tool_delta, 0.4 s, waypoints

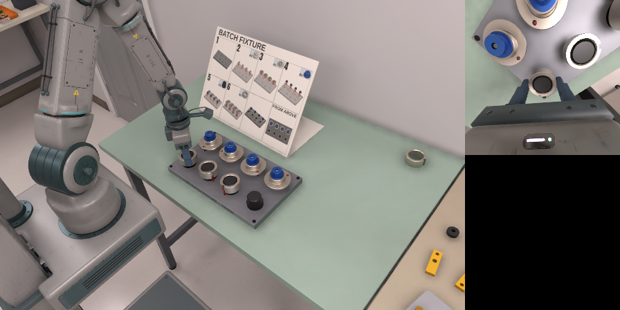R -236 795 867, -1 100 0, 16 0 -99, 55. Base. Camera 850, -8 68 73, 99 12 0

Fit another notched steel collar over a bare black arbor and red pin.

R500500503499500500514 B500500500
